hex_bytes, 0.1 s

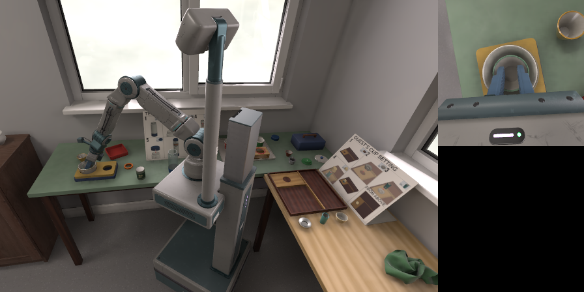R -664 864 1003, -51 86 -5, -9 0 100, 22. Base. Camera 917, 4 56 83, 100 -7 0

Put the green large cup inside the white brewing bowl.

8018058138008057F5C1C800800800
